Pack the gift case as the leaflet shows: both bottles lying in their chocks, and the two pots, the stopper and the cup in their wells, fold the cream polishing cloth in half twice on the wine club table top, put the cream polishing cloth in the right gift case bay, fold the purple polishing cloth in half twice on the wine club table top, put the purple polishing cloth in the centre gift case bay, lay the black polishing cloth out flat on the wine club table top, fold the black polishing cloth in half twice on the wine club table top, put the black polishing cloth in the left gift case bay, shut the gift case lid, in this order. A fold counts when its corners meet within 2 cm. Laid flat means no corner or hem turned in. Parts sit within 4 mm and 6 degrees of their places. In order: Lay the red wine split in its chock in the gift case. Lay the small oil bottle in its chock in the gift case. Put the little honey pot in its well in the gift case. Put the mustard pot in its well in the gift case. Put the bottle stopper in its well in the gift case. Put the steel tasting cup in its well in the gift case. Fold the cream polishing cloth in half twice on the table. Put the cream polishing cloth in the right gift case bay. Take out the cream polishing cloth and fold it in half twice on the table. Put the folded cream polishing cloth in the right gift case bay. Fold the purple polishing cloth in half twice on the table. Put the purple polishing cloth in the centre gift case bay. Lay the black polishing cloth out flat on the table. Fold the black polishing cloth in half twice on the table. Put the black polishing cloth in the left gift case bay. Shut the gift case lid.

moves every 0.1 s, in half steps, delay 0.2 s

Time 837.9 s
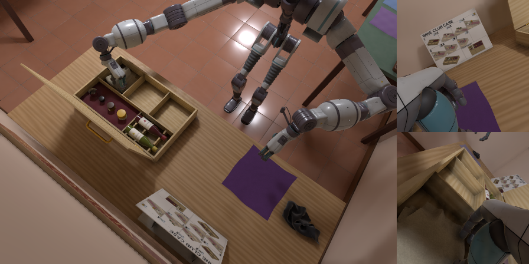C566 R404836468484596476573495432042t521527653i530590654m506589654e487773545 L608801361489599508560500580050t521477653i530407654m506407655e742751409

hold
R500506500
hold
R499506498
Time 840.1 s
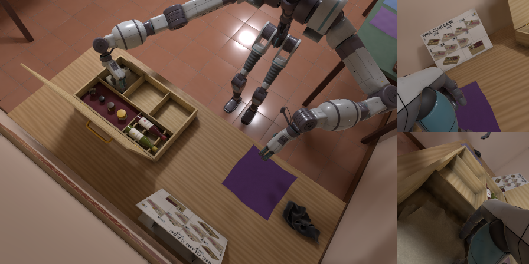C566 R403837468484596478573496432043t522526654i530589655m506589654e487772543 L608801361489599508560500580050t521477653i530407654m506407655e742751409

Rt500507499i500493499m500496500
hold
R500504500i500496500m500496500
Rt500503500i500496500m500496500
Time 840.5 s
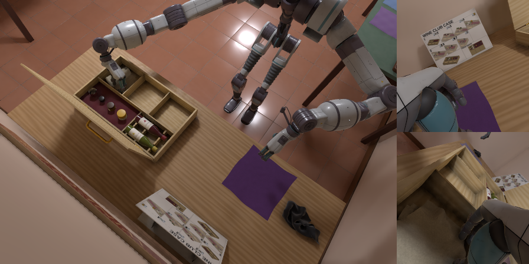C566 R403837468484596478573496432036t521530653i530585654m506587654e487772543 L608801361489599508560500580050t521477653i530407654m506407655e742751409

Rt500503500m500496500
R498506501t500503500i500496500m500495500
Rt500504500i500496500m500496500
Rt500504500i500495500m500496500
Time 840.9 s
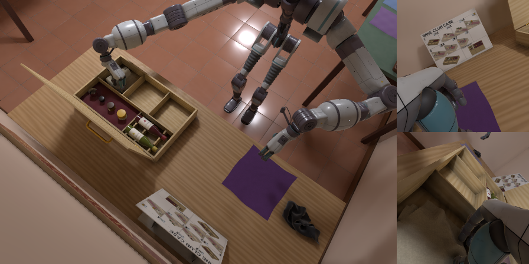C566 R404837468484596478573496432029t522533653i530582654m506582654e487772543 L608801361489599508560500580050t521477653i530407654m506407655e742751409

Rt500504500i500495500m500495500
R498506501t500504500i500495500
Rt500504500i500494500m500495500
Rt500504500i500494500m500495500
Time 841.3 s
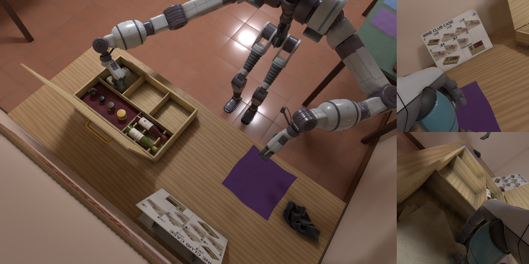C566 R404837468484596477573496432020t521537653i530578655m506577654e487772543 L608801361489599508560500580050t521477653i530407654m506407655e742751409

R498506501t500505500i500494500m500495500
Rt500505500i500493499m500495500
R498506501t500505500i500493499m500495500
Rt500506500i500493499m500495500
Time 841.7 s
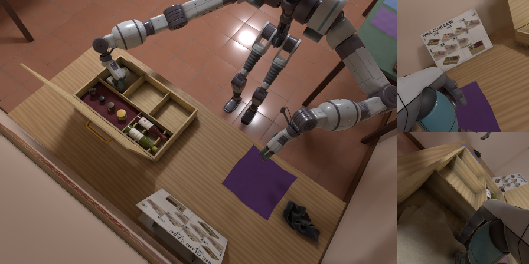C566 R404837468484596477573496432010t521541653i530573655m506571654e487772543 L608801361489599508560500580050t521477653i530407654m506407655e742751409

Rt500506500i500494500m500495500
Rt500507500i500494500m500495500
Rt501508499i500499499m500494499
Rt501507498i500495498m500498499
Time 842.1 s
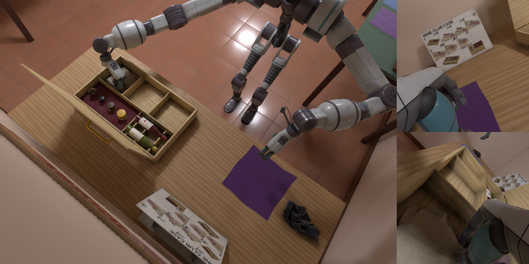C566 R404836468484596478573496432002t521545654i530568656m506566655e487772543 L608801361489599508560500580050t521477653i530407654m506407655e742751409

Rt502513496i500491497m500496498
Rt502516495i499487497m500495498
Rt502516495i499487496m500495498
R500506503
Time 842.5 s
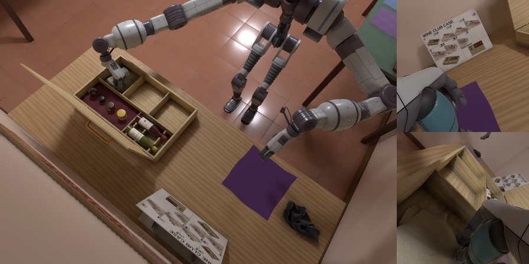C566 R403836468484596478573496432000t520547654i530567656m506563655e487772543 L608801361489599508560500580050t521477653i530407654m506407655e742751409

hold
R500506500m501496498
R500506500
hold
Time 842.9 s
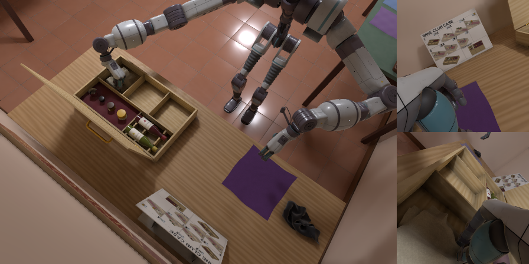C566 R403836468484596478573497432000t519548654i530566656m505562655e487772544 L608801361489599508560500580050t521477653i530407654m506407655e742751409

R500500500
R501498502498500501500
R502496503498500504500
R502492506498500504500
R502484503498500504500
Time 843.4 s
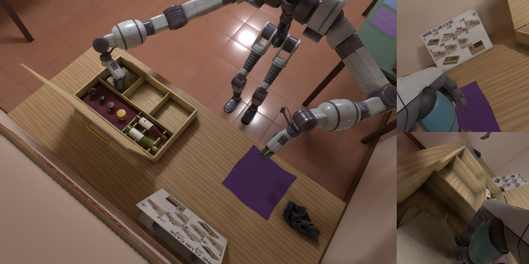C566 R404836468483596477573497432000t519548654i530566656m506560654e487773545 L608801361489599508560500580050t521477653i530407654m506407655e742751409

R502480503496500505500
R504480502496500505500
R504480505496502505500
R502478503496500505500
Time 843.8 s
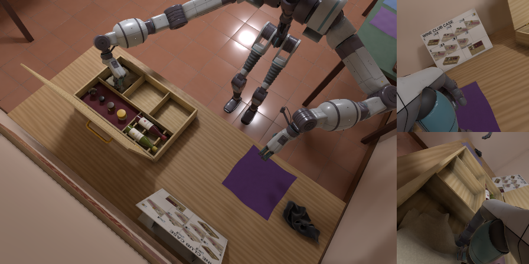C566 R404833468480595476573498432000t519549654i530566656m506559653e488778550 L608801361489599508560500580050t521477653i530407654m506407655e742751409

R502480503496500505500
R504480502496500505500
R502486503
R502488503498500501500
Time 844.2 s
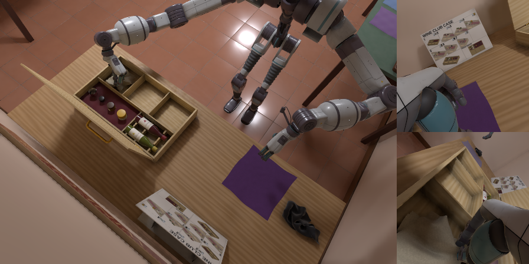C566 R404828469476594474573500432000t519549654i530566656m506559653e488781556 L608801361489599508560500580050t521477653i530407654m506407655e742751409

R501494502498500501500
hold
hold
hold
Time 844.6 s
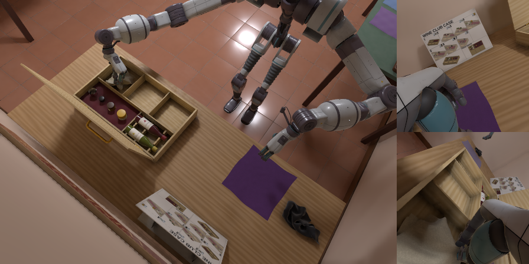C566 R405826470474593473573500432000t519549654i530566656m506559653e488782559 L608801361489599508560500580050t521477653i530407654m506407655e742751409

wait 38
R502492503498500501500
R505482506495502504500
R509470513495502506500
R512466516493502508500
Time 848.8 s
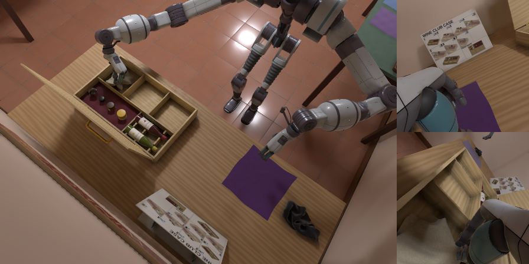C566 R405826470474593472573500432000t519549654i530566656m506559653e489783559 L608802361489599508560500580050t521477653i530407654m506407655e742751409

R513462518492502506500
R515464517492502506500
R512462516490502507500
R509462516490502507500
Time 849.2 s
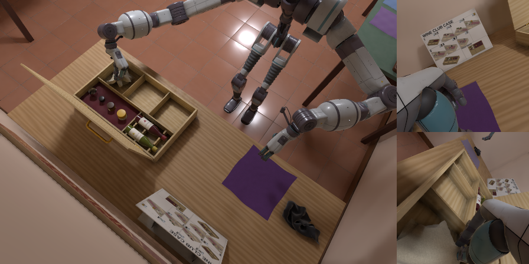C566 R407819472469590469572501430000t519549654i530566656m506559653e490786568 L608801361489599508560500580050t521477653i530407654m506407655e742751409

R509460516492502506500
R508460514493502508500
R508460514492502509500
R510460510492502509500
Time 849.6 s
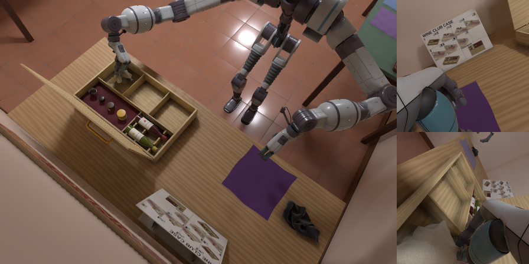C566 R409811475464586464570500429000t519549654i530566656m506559653e491789576 L608801361489599508560500580050t521477653i530407654m506407655e742751409

R511460512492502506500
R510458510492502506500
R507458510493502508500
R508458507493502508500
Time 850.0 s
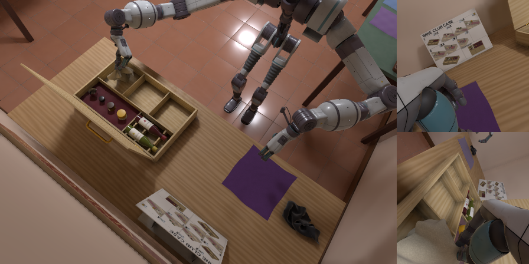C566 R411802478458582461569501428000t519549654i530566656m506559653e492790583 L608801361489599508560500580050t521477653i530407654m506407655e742751409

R506460505492500506500
R504460505492500506500
R501458504495500506500
R501458504495500506500
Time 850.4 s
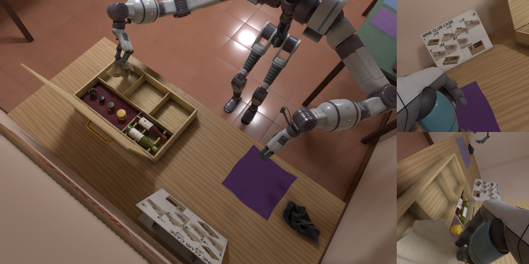C566 R412793479454577457568500427000t519549654i530566656m506559653e493790587 L608801361489599508560500580050t521477653i530407654m506407655e742751409

R502456503495500506500
R502460503494500505500
R501468502494500505500
R501480502
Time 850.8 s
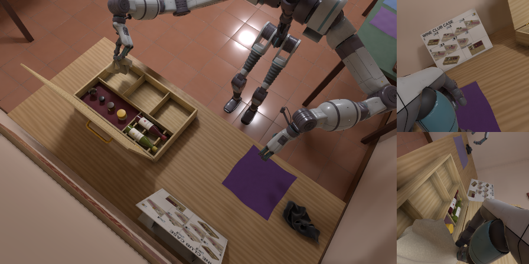C566 R412784480450573454568500427000t519549654i530566656m506559653e492789589 L608801361489599508560500580050t521477653i530407654m506407655e742751409

hold
hold
R500500500
hold
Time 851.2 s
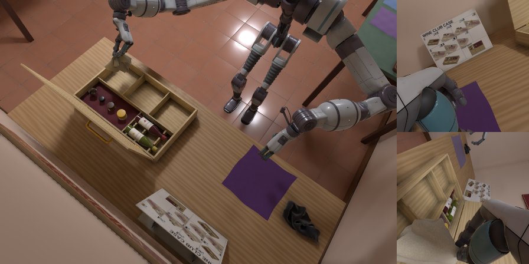C566 R412779480448571452568500427000t519549654i530566656m506559653e492788590 L608801361489599508560500580050t521477653i530407654m506407655e742751409

hold
hold
hold
hold
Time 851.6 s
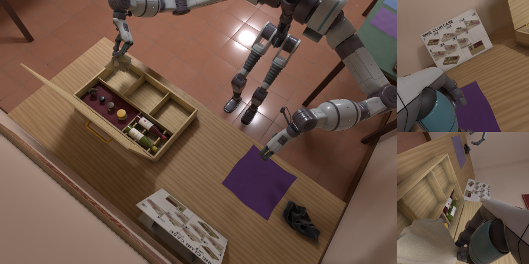C566 R412779480448571452568500427000t519549654i530566656m506559653e492788590 L608801361489599508560500580050t521477653i530407654m506407655e742751409

hold
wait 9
R502500499
B500499500
R503500498 B500498500
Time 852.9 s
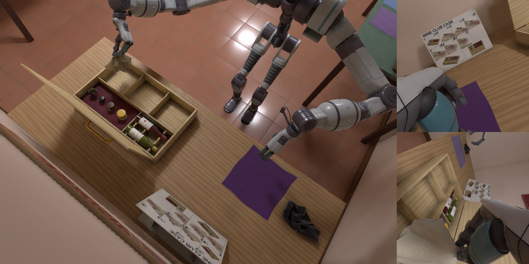C566 R412779480448571452568500427000t519549654i530566656m506559653e492788590 L608801361489599508560500580050t521477653i530407654m506407655e742751409

R503500498 B500497500
R503502498 B500497500
R505500496 B500497500
R508500494 B500496500
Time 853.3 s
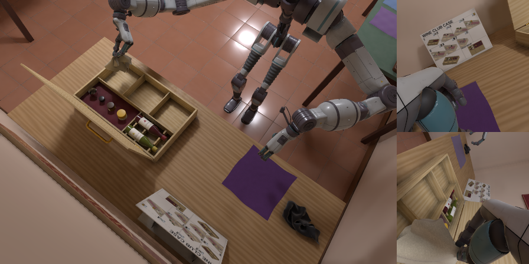C566 R413779480448571452568500427000t519549654i530566656m506559653e492789590 L608801361489599508560500580050t521477653i530407654m506407655e741751409

R508500494 B500496500
R508500494 B500495500
R508500494 B500495500
R510500493 B500494500
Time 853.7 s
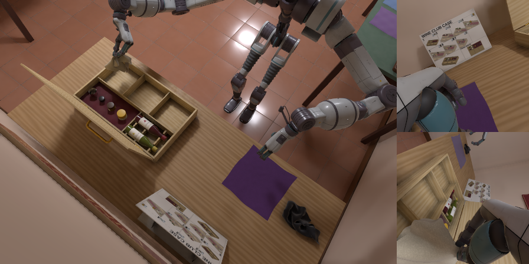C566 R413779480448571452568500427000t519549654i530566656m506559653e491789591 L607802362489599508560500580050t521477653i530407654m506407655e740751410

R510502493 B500493500
R511500492 B500493500
R511500492 B500493500
R513498491 B500492500
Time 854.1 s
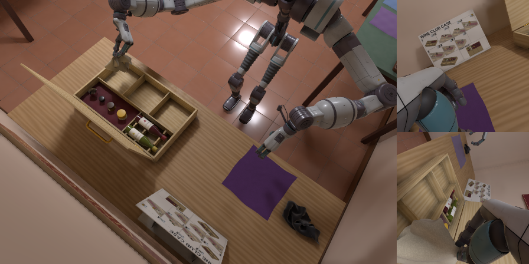C566 R413779480448571452568500427000t519549654i530566656m506559653e489790592 L605802364489599508560500580050t521477653i530407654m506407655e738751412

R515498489 B500491500
R513500491 B500491500
R513502491 B500491500
R516500488 B500490500
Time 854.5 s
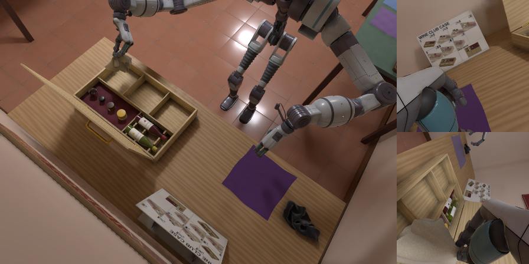C566 R413779480448571452568500427000t519549654i530566656m506559653e487791593 L602802366489599508560500580050t521477653i530407654m506407655e736751414

R518498487 B500490501
R518500487 B500489501
R518500487 B500489500
R519500486 B500488500
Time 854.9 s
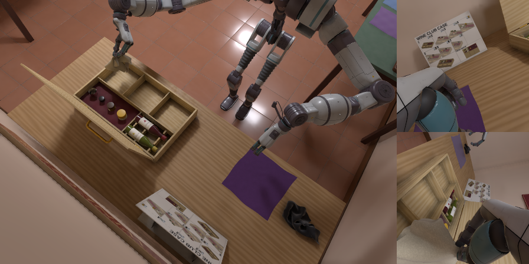C566 R413779480448571452568500427000t519549654i530566656m506559653e484791595 L599802368489599508560500580050t521477653i530407654m506407655e732751416

R519500486 B500488500
R521502485 B500488500
R521500485 B500487500
R521500485 B500487500
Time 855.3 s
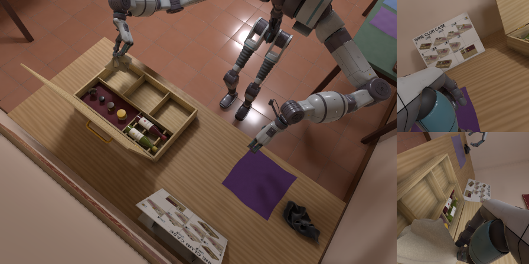C566 R413779480448571452568500427000t519549654i530566656m506559653e481792597 L595801371489599508560500580050t521477653i530407654m506407655e729751419

R521500485 B500486500
R523500483 B500486500
R524498482 B500486500
R524500482 B500486500
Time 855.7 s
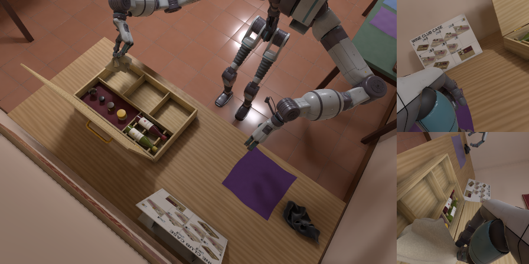C566 R413779480448571452568500427000t519549654i530566656m506559653e477794600 L591801374489599508560500580050t521477653i530407654m506407655e724751422

R524500482 B500485500
R524500482 B500484501
R524500482 B500484501
R526500481 B500484500
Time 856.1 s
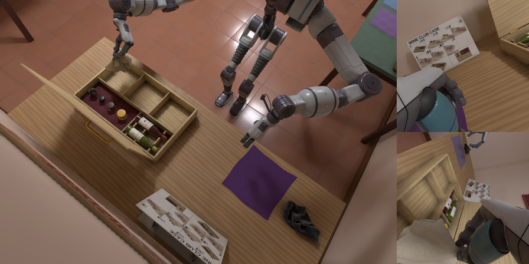C566 R413779480448571452568500427000t519549654i530566656m506559653e473795602 L586802377489599508560500580050t521477653i530407654m506407655e720751426

R527500480 B500484500
R527500480 B500484500
R527500480 B500483500
R527500480 B500483500
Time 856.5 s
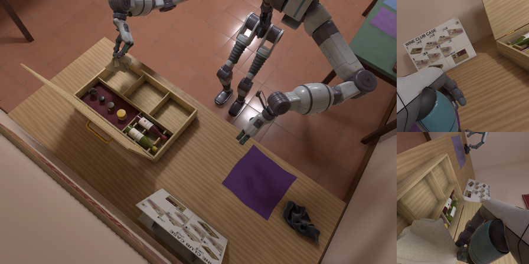C566 R413779479448571452568500427000t519549654i530566656m506559653e468796604 L581801381489599508560500580050t521477653i530407654m506407655e714751430

R527500480 B500483500
R527500480 B500483500
R531498478 B500482500
R529500479 B500482501
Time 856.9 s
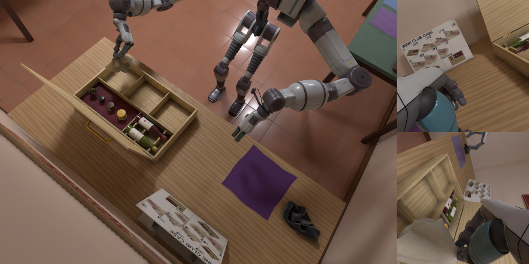C566 R413779479449571452568500427000t519549654i530566656m506559653e463797606 L575801386489599508560500580050t521477653i530407654m506407655e709751434

R529502479 B500482501
R529502479 B500482500
R531500478 B500481500
R529498479 B500481500
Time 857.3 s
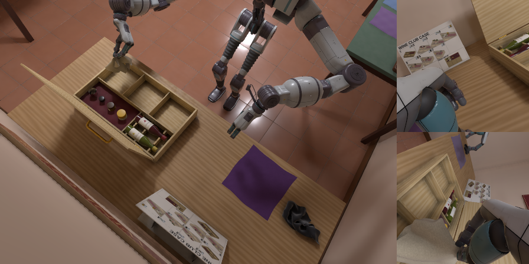C566 R413779479449571452568500427000t519549654i530566656m506559653e458798607 L570801390489599508560500580050t521477653i530407654m506407655e703751438

R531500478 B500481500
R531500478 B500482500
R531500478e507510480 B500482500
R531500478e507510480 B500481500
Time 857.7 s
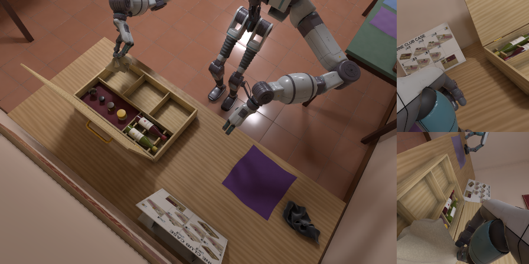C566 R413779479449571452568500427000t519549654i530566656m506559653e452799609 L564801394489599508560500580050t521477653i530407654m506407655e697751443

R531500478e506508481 B500481500
R531500478e504506482 B500481501
R529500479e506506481 B500481501
R531500478 B500481500
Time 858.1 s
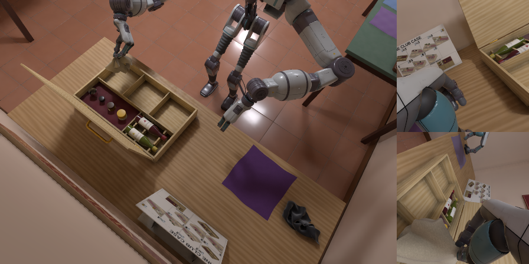C566 R414779479449571452568500427000t519549654i530566656m506559653e447801610 L558802399489599508560500580050t521477653i530407654m506407655e691751447

R532500477 B500481500
R532500476 B500481500
R531500478 B500481500
R529500479 B500482500
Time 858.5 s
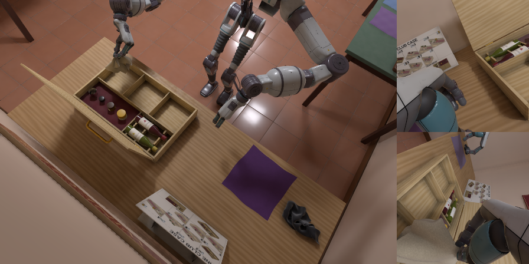C566 R414779479449571452568500427000t519549654i530566656m506559653e442802610 L551801403489599508560500580050t521477653i530407654m506407655e685750452

R529498479 B500482500
R531498478 B500481500
R531500478 B500481500
R529502479 B500482501
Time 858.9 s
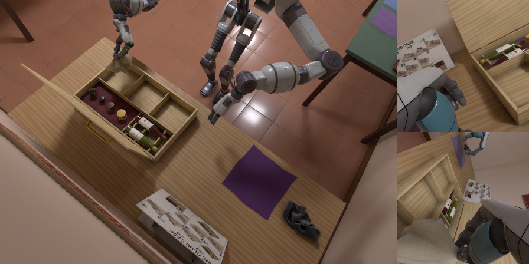C566 R414779478449571452568500427000t519549654i530566656m506559653e437803610 L545801408489599508560500580050t521477653i530407654m506407655e679750457

R530500480 B500482501
R532500479 B500482500
R531498478e510508476 B500482500
R529500479e510508473 B500482500
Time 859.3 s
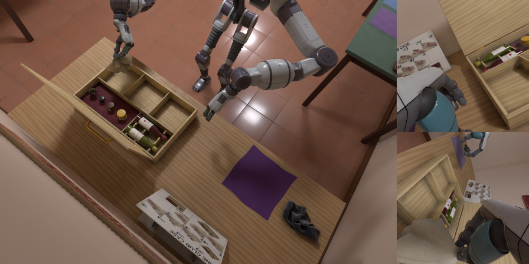C566 R414779478449571452568500427000t519549654i530566656m506559653e432804610 L539801412489599508560500580050t521477653i530407654m506407655e673750461

R529500479e510506476 B500482500
R528500480e508504480 B500483500
R528498480e508504480 B500483500
R529500479e509506479 B500483500
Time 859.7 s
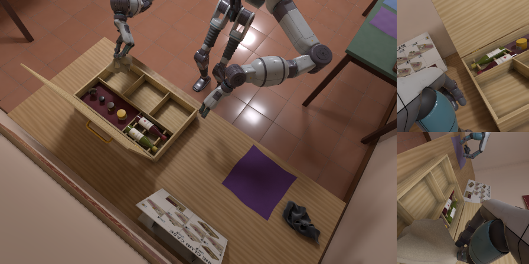C566 R414779478449571452568500427000t519549654i530566656m506559653e428805610 L533802417489599508560500580050t521477653i530407654m506407655e667751466

R528500480 B500483500
R526500481 B500484501
R526500481 B500484501
R528500480 B500484500
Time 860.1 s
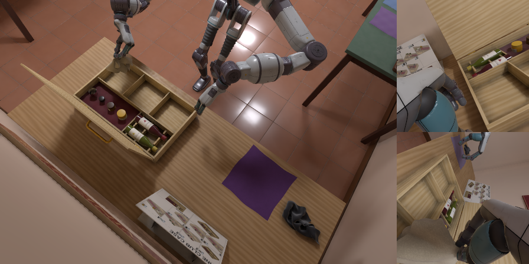C566 R414779478449571452568500427000t519549654i530566656m506559653e424806609 L528801421489599508560500580050t521477653i530407654m506407655e661751470

R526500481 B500484500
R524500482 B500485500
R523500484 B500485500
R524500482 B500486500
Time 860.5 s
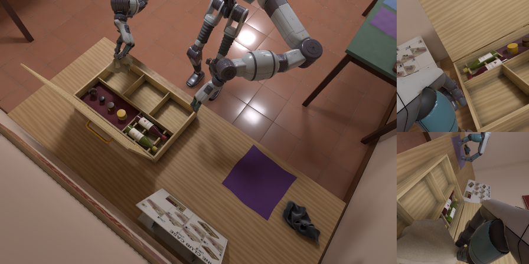C566 R414779478449571452568500427000t519549654i530566656m506559653e420806609 L523802425489599508560500580050t521477653i530407654m506407655e656751474

R523500484 B500486500
R523498484 B500486500
R523500484 B500487500
R521500485 B500487500
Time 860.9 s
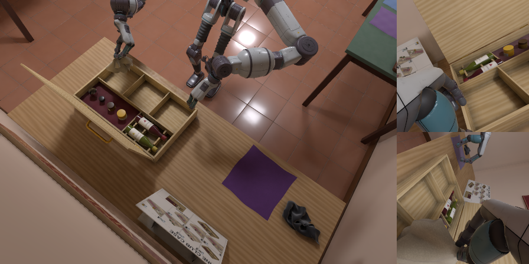C566 R414779478449571452568500427000t519549654i530566656m506559653e417807609 L518801428489599508559500580050t521477653i530407654m506407655e651751477

R521500485 B500487500
R519500486 B500488500
R521500488e512506482 B500488501
R521500488e513506483 B500489500
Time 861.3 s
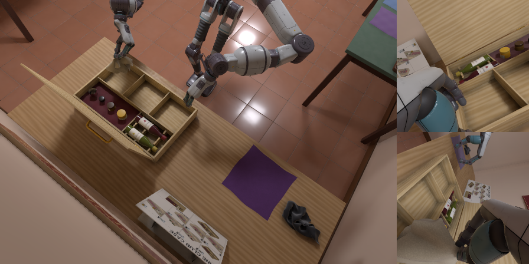C566 R414779478449571452568500427000t519549654i530566656m506559653e414807608 L513802431489599508560500580050t521477653i530407654m506407655e647751480

R519500486 B500489500
R515498487 B500490500
R516500488 B500490501
R516498488 B500490500
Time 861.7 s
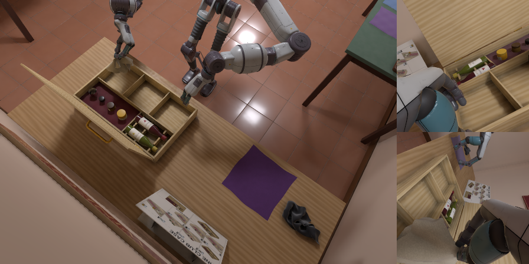C566 R415779478449571452569500427000t519549654i530566656m506559653e412808607 L510801434489599508559500580050t521477653i530407654m506407655e643750483

R515500489 B500491500
R513500491 B500491500
R513500491 B500492500
R513500491 B500492500
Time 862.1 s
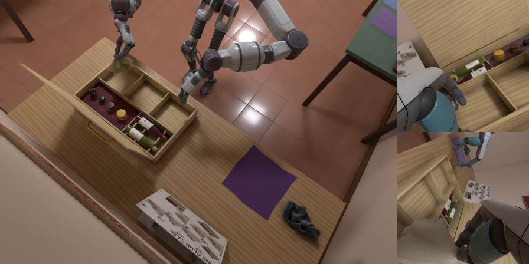C566 R415779478449571452569500427000t519549654i530566656m506559653e410808607 L507801436489599508559500580050t521477653i530407654m506407655e640751486

R513500493 B500493500
R513500493 B500493500
R511500492 B500494500
R510500493 B500494500
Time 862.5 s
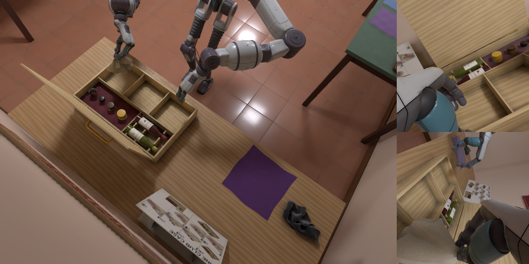C566 R415779478449571452569500427000t519549654i530566656m506559653e409808607 L504801438489599508559500580050t521477653i530407654m506407655e637751488

R508500494 B500495500
R508500494 B500496500
R506500495 B500496500
R506500495 B500496500
